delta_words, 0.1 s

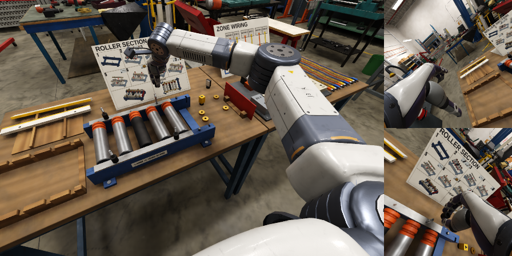R -148 370 618, 0 100 1, -44 -1 90, 12, tips 14 33 125, 24 60 126, 6 60 125, -10 43 56, -22 42 51. L -530 170 89, -19 91 38, 41 42 -81, 96, tips 15 12 123, 21 -106 124, 4 -106 125, -13 -107 122, -28 -104 102. Base. Camera 544, 0 72 69, 100 0 0

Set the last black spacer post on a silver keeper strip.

R left 9 down 7 near 18 tipnear 1 ccw 1 close 12t501512497i499493498m500496498r499500500l501500500 L right 0 B500500500
